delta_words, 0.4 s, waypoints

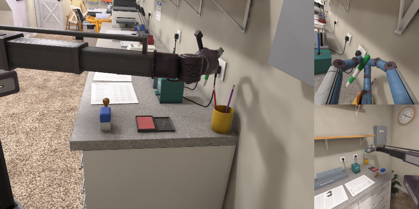R 222 219 919, 47 7 88, 87 14 -48, 10, tips 0 -18 147, 7 7 144, -8 7 143. Camera 1409, 3 41 91, 100 -6 0

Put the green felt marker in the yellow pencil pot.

R right 68 up 39 near 70 tipaway 7 cw 6 tipright 6 close 10t500510496i495494497m504495497
